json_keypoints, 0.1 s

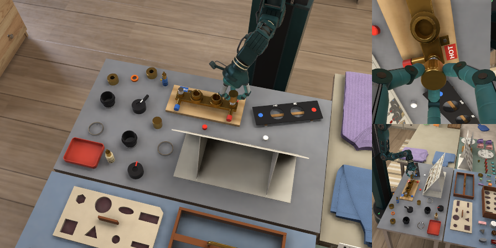R 343 -27 104, 0 0 -100, -83 55 0, 31, tips 0 -24 152, 20 12 152, -20 12 152. Base. Camera 1197 227 1321, -46 -25 -85, -43 90 -3
{"arm": {"points": [343.7, -26.3, 223.9, 364.5, -40.5, 103.9, 322.4, -12.6, 103.9], "thumb": [0.0, -24.0, 151.8], "index": [20.1, 11.6, 152.3], "middle": [-20.3, 11.7, 151.8]}, "base": [0.0, 0.0, 0.000]}

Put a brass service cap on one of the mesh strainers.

{"arm": {"points": [343.7, -26.3, 219.7, 358.1, -36.3, 99.7, 328.8, -16.9, 99.7], "thumb": [0.0, -15.8, 148.6], "index": [10.9, 3.5, 148.0], "middle": [-11.0, 4.6, 147.9]}}
